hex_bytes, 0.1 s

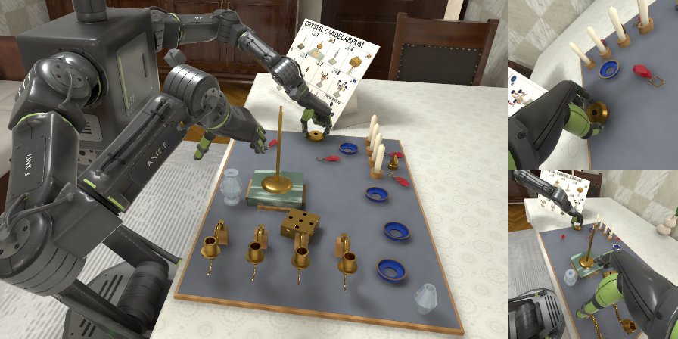R -51 393 688, -23 91 36, 85 0 53, 96, tips 15 -12 123, 21 106 124, 4 106 125, -13 107 122, -28 104 102. L 201 586 1114, 1 100 0, -100 1 -3, 24, tips 15 -20 124, 15 -73 125, 7 -45 63, -10 -43 56, -22 -42 51. Base. Camera 616, 1 54 84, 100 -1 0

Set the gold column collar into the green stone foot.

8008008008008008000008008008008008008008008008008008008008008008008007FB7CE800800800E6B800800800800800800800800800800800800800800800800800800
